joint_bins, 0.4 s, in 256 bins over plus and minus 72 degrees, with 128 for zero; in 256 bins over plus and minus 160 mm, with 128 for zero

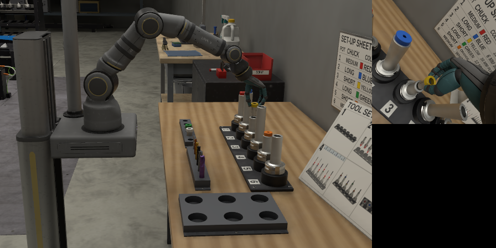R joints 8 31 17 87 -16 27 10, 616 61 184, 0 0 -100, 99 10 0, 21, tips 13 21 105, 20 54 105, 5 55 106. Torso joints 573. Base. Camera 211 -1543 616, 9 95 -30, 100 -9 2

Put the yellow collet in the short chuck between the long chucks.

127 129 127 129 127 125 129 21 128 128 128 128 128 128 128 128 128 128 128 128 128
